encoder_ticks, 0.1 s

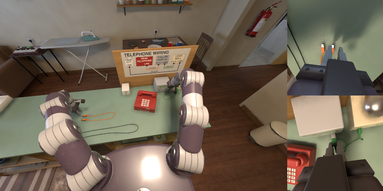R joints 18 49 12 71 19 25 -34, 632 -345 120, 42 0 -91, 0 -100 0, 14. L joints 32 50 35 40 0 55 54, 506 471 59, 0 0 -100, 100 -7 0, 22. Torso joints 706. Base. Camera 20 -10 778, 64 -9 -77, -14 -99 0
2256,2609,2186,2851,2263,2335,1662,14,2417,2622,2442,2500,2049,2676,2658,22,706,0,0,2048

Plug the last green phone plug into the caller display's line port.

2256,2617,2196,2851,2275,2318,1648,0,2417,2623,2442,2499,2049,2676,2658,22,706,0,0,2048
